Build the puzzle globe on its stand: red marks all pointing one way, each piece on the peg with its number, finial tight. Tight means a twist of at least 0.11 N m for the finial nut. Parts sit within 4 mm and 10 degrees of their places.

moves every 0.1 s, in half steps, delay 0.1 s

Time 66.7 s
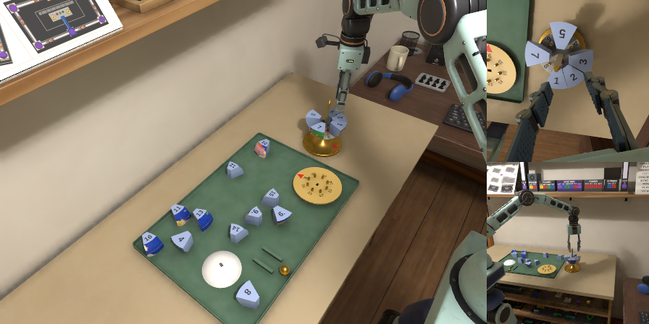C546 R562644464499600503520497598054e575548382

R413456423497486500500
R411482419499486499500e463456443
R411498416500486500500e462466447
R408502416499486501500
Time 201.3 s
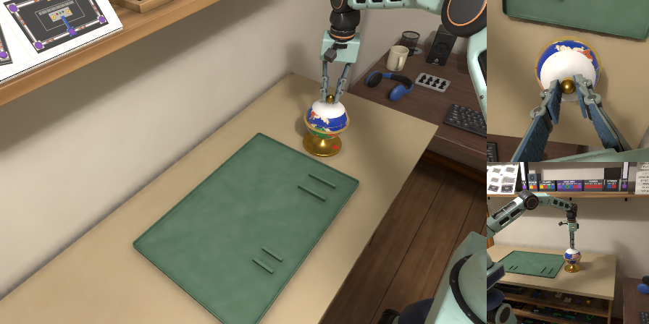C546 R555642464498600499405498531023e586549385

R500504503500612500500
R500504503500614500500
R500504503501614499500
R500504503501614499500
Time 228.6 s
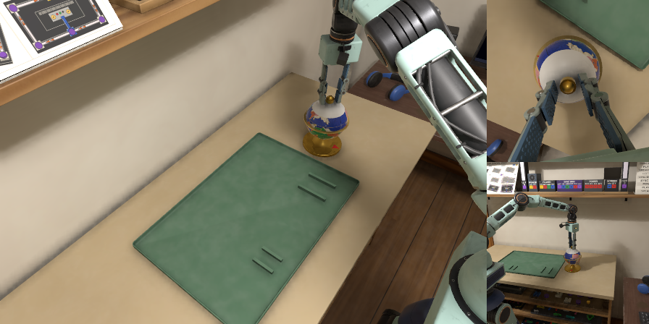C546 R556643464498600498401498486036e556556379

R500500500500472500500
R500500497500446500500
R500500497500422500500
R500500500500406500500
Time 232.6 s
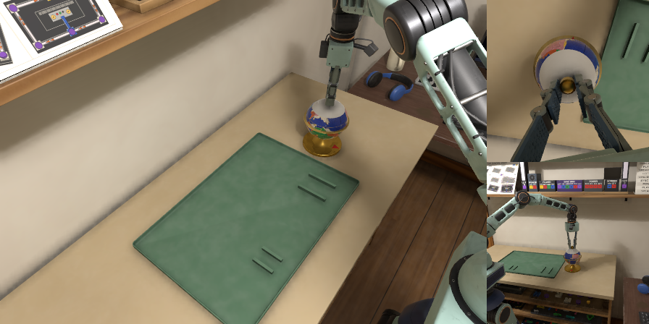C546 R557643464501600498477498403023e562552379

R500500500500530500500e486508498
R500500500500530500500
R500500500500522500500
R501500499500514500500
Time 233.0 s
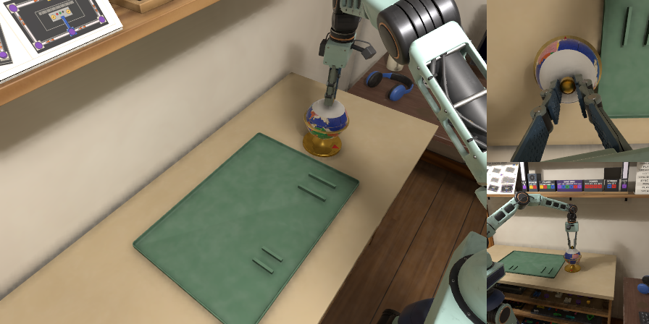C546 R556643463501600497456498410023e560553379

R500500500500496500500
hold
hold
hold
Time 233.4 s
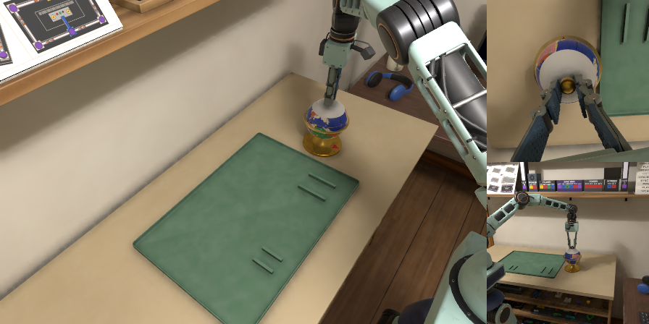C546 R556643463500600497454498411023e559553379

hold
R500500500500508500500
R500500500500516500500
R500500500500514500500
hold
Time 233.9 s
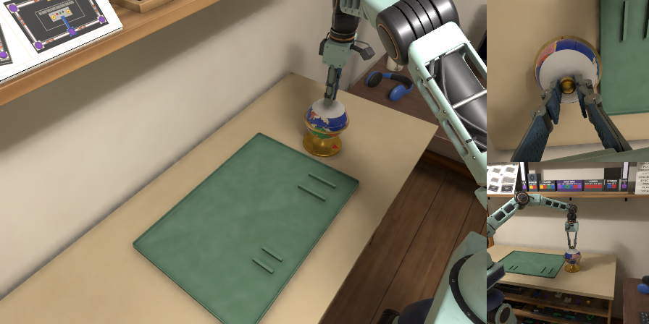C546 R556643463500600497450498414023e559553379

hold
R500500500500502500527
hold
hold
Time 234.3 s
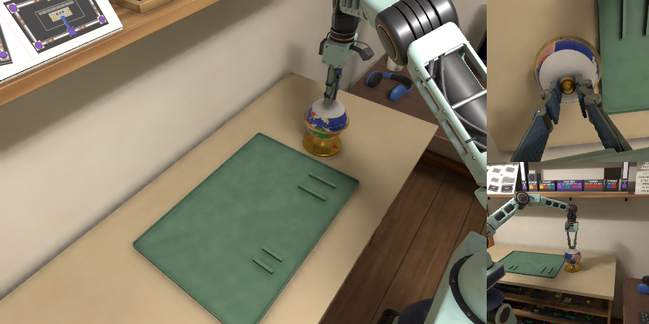C546 R556643463500600497448498415023e559553379

hold
hold
hold
R503498497
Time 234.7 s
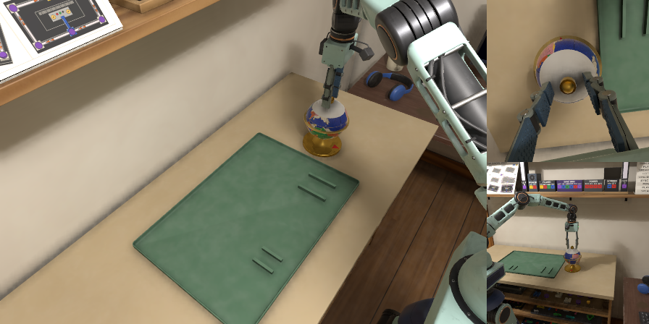C546 R556643463500600497447498415050e559553379

R512488490
R526476481500500500530
R548464463
R569458447
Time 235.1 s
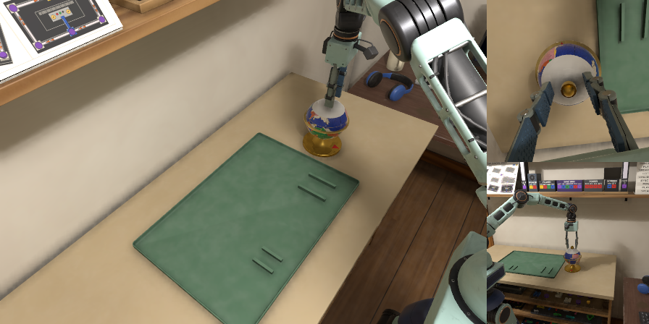C546 R559641461500600497447498415052e560550377

R582456440
R577462441499498499500
R558476456
R537490472
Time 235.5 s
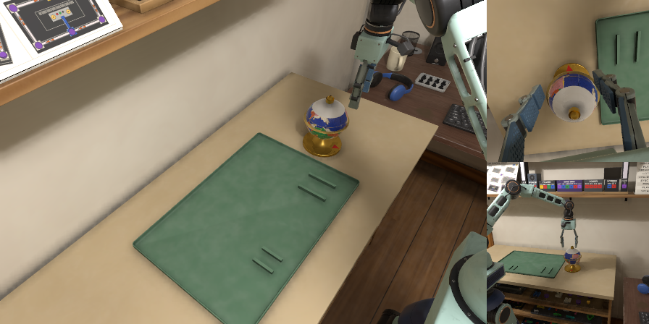C546 R575632449500600498448498415080e565535367

R517498488
R506500497
hold
hold
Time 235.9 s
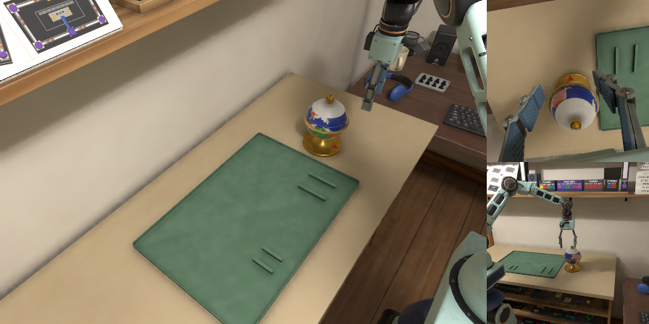C546 R580631445500600498448498415080e567532364

hold
hold
hold
hold
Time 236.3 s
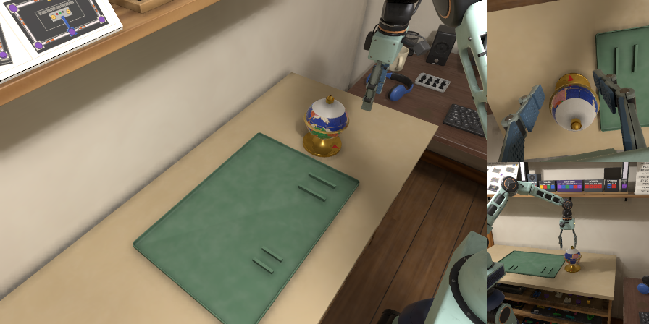C546 R580631445501600497448498415080e566532364

hold
hold
hold
hold
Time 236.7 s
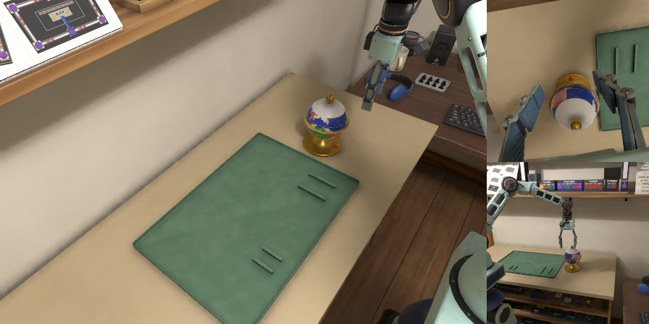C546 R580631445501600497448498415080e566532364

done
